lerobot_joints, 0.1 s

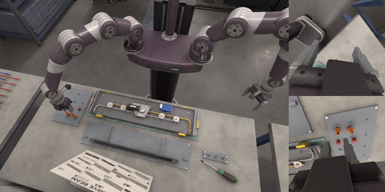R joints 40 59 22 60 -1 40 -40, 438 -509 120, -1 -1 -100, 0 -100 1, 34. L joints 73 37 22 105 0 17 50, 166 533 160, 0 -1 -100, 84 54 -1, 90. Torso joints 887. Base. Camera 745 61 1015, -48 -14 -87, -23 97 -2
{"right_j1.pos": 40.4, "right_j2.pos": 58.6, "right_j3.pos": 21.6, "right_j4.pos": 60.1, "right_j5.pos": -0.8, "right_j6.pos": 39.7, "right_j7.pos": -39.8, "right_grip.pos": 37, "left_j1.pos": 72.7, "left_j2.pos": 36.7, "left_j3.pos": 21.6, "left_j4.pos": 104.8, "left_j5.pos": -0.2, "left_j6.pos": 17.5, "left_j7.pos": 50.3, "left_grip.pos": 96, "t1.pos": 887.5, "forward.pos": 0.0, "left.pos": 0.0, "turn_left.pos": 0.0}

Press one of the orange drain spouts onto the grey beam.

{"right_j1.pos": 40.4, "right_j2.pos": 59.0, "right_j3.pos": 21.5, "right_j4.pos": 59.7, "right_j5.pos": -0.8, "right_j6.pos": 39.9, "right_j7.pos": -39.7, "right_grip.pos": 37, "left_j1.pos": 72.4, "left_j2.pos": 36.7, "left_j3.pos": 21.6, "left_j4.pos": 104.8, "left_j5.pos": -0.4, "left_j6.pos": 17.5, "left_j7.pos": 50.7, "left_grip.pos": 96, "t1.pos": 887.4, "forward.pos": 0.0, "left.pos": 0.0, "turn_left.pos": 0.0}
